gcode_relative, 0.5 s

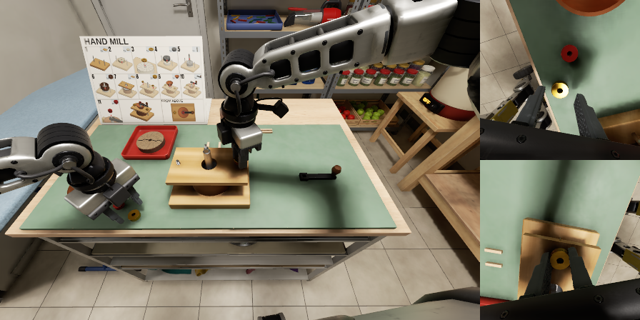R 420 -53 125, 0 0 -100, -96 -28 0, 25. L 357 227 58, 0 0 -100, 79 -61 0, 44. Base. Head -8 49. Camera 117 -11 473, 65 -9 -76, -14 -99 0

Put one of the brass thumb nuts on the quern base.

T1 G91 G1 X-0.3 Y-0.3 Z-0.2 A0.1 B0.0 C-13.6 S16.4
